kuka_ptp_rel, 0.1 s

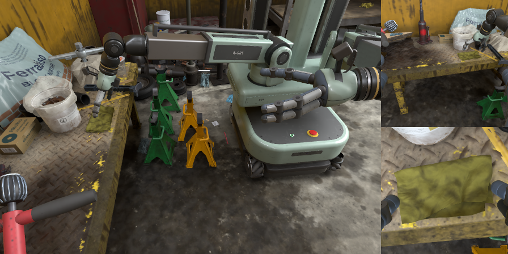R joints 76 102 186 -4 -76 110, 202 -852 516, 4 -43 -90, -99 9 -8, 107, tips 0 -60 145, 12 59 147, -12 69 147. L joints -29 106 244 77 -81 19, 540 -370 759, -27 -95 -18, -96 28 0, 126, tips 0 75 145, 12 -74 147, -12 -74 147. Torso joints 106. Camera 916 -546 1024, -73 3 -68, 8 100 -4

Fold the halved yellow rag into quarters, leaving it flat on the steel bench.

R: PTP_REL {A1 -0.02, A2 -0.13, A3 -0.6, A4 0.04, A5 0.51, A6 -1.02}
R: GRIP(109.0)
R: SET_thumb({thumb_x 0.0, thumb_y -4.0, thumb_z 0.5})
R: SET_index({index_x 0.0, index_y 4.4, index_z 0.8})
